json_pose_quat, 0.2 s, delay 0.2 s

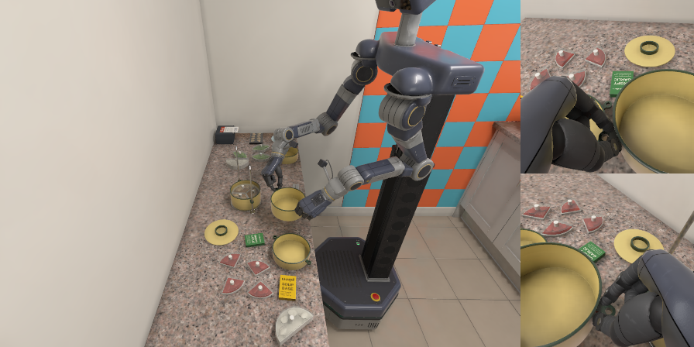R 454 102 132, -27 38 -88, 82 57 -1, 0, tips 15 37 124, 16 56 125, 7 45 62, -10 43 56, -22 42 51. L 366 233 131, 26 -39 -88, -82 -57 1, 0, tips 15 -38 124, 16 -57 125, 7 -45 63, -10 -43 56, -22 -42 51. Base. Camera 474 1012 872, 4 -81 -58, -100 -3 -3
{"right": {"position": [0.454, 0.102, 0.132], "rotation": [0.215, -0.452, -0.859, -0.110], "gripper": 0.000, "thumb": [0.015, 0.037, 0.124], "index": [0.016, 0.056, 0.125], "middle": [0.007, 0.045, 0.062], "ring": [-0.010, 0.043, 0.056], "little": [-0.022, 0.042, 0.051]}, "left": {"position": [0.366, 0.233, 0.131], "rotation": [0.115, 0.860, -0.449, 0.212], "gripper": 0.000, "thumb": [0.015, -0.038, 0.124], "index": [0.016, -0.057, 0.125], "middle": [0.007, -0.045, 0.063], "ring": [-0.010, -0.043, 0.056], "little": [-0.022, -0.042, 0.051]}, "base": [0.000, 0.000, 0.000]}

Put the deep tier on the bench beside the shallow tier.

{"right": {"position": [0.451, 0.113, 0.098], "rotation": [0.215, -0.446, -0.862, -0.111], "thumb": [0.016, 0.056, 0.117], "index": [0.019, 0.038, 0.118], "ring": [-0.010, 0.044, 0.056], "little": [-0.021, 0.041, 0.051]}, "left": {"position": [0.363, 0.242, 0.098], "rotation": [0.113, 0.860, -0.448, 0.215], "thumb": [0.015, -0.055, 0.118], "index": [0.019, -0.039, 0.118], "ring": [-0.011, -0.042, 0.056], "little": [-0.021, -0.041, 0.051]}}
